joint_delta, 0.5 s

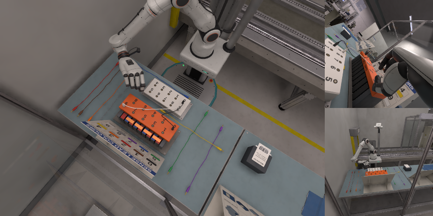R joints 43 34 100 -70 -108 63, 608 -153 169, 52 46 -72, 22 75 63, 13, tips 24 42 154, 25 91 157, 9 62 105, -14 57 94, -31 56 85. Torso joints 525. Base. Camera 942 165 1113, -32 -14 -94, -54 84 5

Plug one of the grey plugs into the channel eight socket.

R476620206298340788501t499499500i500500500m499500500r500500499l500500500 B500500500
